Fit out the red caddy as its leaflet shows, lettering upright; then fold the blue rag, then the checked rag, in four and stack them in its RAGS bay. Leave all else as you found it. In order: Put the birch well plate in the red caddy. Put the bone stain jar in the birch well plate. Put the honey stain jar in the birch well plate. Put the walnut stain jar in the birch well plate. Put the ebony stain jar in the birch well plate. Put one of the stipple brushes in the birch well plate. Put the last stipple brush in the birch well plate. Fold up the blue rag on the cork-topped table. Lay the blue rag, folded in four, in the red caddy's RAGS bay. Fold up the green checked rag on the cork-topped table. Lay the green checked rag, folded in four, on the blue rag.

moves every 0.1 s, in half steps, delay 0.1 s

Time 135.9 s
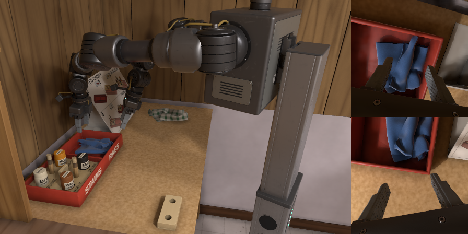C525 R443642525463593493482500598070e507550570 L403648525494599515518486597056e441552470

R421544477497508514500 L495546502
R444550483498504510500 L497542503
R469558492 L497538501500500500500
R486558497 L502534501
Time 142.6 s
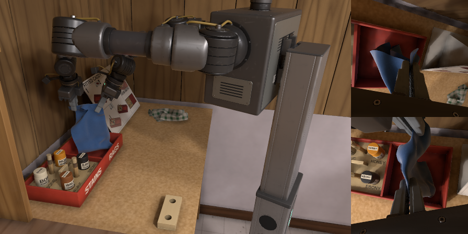C525 R423619513449585490481500598004e503544560 L400619517493595531517470594004e432535443

R505426521499494502500e508446529 L506426524
R505434527 L506432528
R505444532500496500500 L505444532
R507456533 L506454534
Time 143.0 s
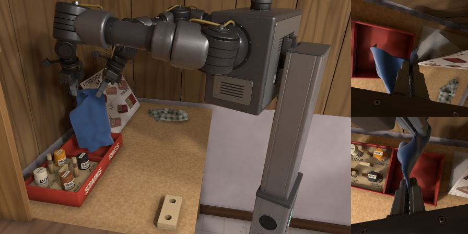C525 R424604518448585488478500598004e505534566 L401604522493595531517470594004e433527446

R507462537500500500500 L507462537
R507466539 L507466539
R507470539 L507472539
R506476534 L506476534
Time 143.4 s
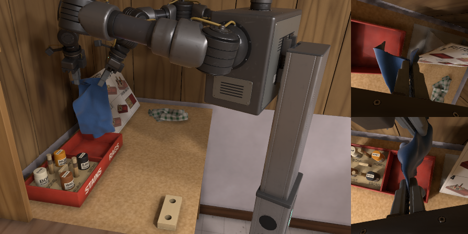C525 R425596525448585488478500597004e508529573 L402596529494595531517470594004e436522454

R505486521 L505486521
hold
hold
hold
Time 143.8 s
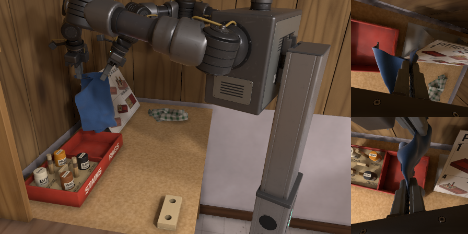C525 R426592530448585488478500597004e509527576 L403592534493595531517470594004e438520459

hold
hold
hold
hold
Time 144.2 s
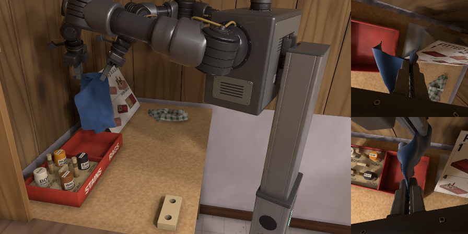C525 R426593530448585488478500597004e509527576 L403593534493595531517470594004e438520459

hold
hold
hold
hold
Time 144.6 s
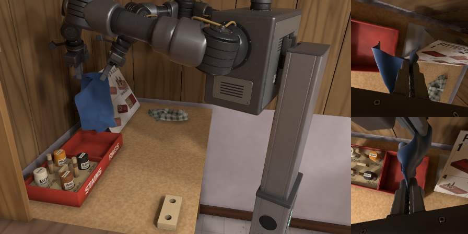C525 R426593530448585488478500597004e509527576 L403593534493595531517470594004e438520459

hold
hold
hold
hold
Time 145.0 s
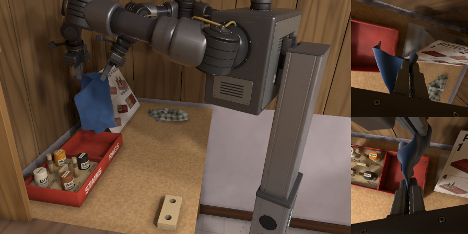C525 R426593530448585488478500597004e509527576 L403593534493595531517470594004e438520459

R500500500
hold
hold
hold
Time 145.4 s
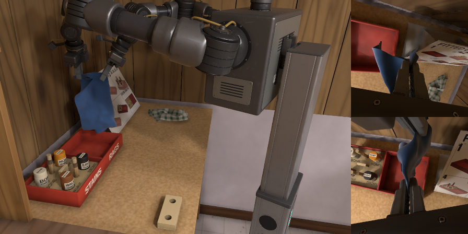C525 R426593530448585488478500597004e509527576 L403593534493595531517470594004e438520459

hold
hold
hold
hold
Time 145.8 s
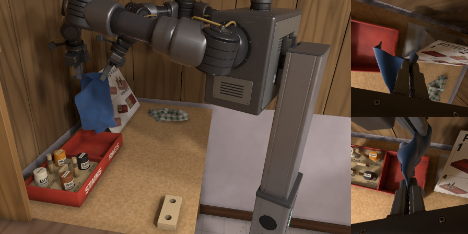C525 R426593530448585488478500597004e509527576 L403593534493595531517470594004e438520459

hold
hold
hold
hold
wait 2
